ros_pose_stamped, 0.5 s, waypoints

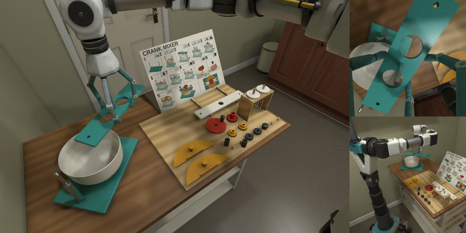R 593 -170 225, 0 0 -100, -100 -10 0, 82, tips 0 -56 199, 37 23 199, -37 23 199. Base. Camera 216 132 616, 35 -62 -70, -89 -45 -5
pose: {position: {x: 0.5935, y: -0.1699, z: 0.2250}, orientation: {x: 0.741, y: -0.672, z: -0.001, w: 0.000}}
gripper: {position: 0.0821}
thumb: {thumb_x: 0.0000, thumb_y: -0.0558, thumb_z: 0.1992}
index: {index_x: 0.0366, index_y: 0.0230, index_z: 0.1994}
middle: {middle_x: -0.0365, middle_y: 0.0232, middle_z: 0.1992}
base: {forward: 0.0000, left: 0.0000, turn_left: 0.000}

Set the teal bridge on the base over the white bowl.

pose: {position: {x: 0.6394, y: -0.0571, z: 0.2163}, orientation: {x: 0.792, y: -0.611, z: 0.002, w: -0.001}}
gripper: {position: 0.0667}
thumb: {thumb_x: 0.0000, thumb_y: -0.0315, thumb_z: 0.1972}
index: {index_x: 0.0322, index_y: 0.0054, index_z: 0.1974}
middle: {middle_x: -0.0322, middle_y: 0.0065, middle_z: 0.1971}
base: {forward: 0.0001, left: -0.0002, turn_left: 0.000}
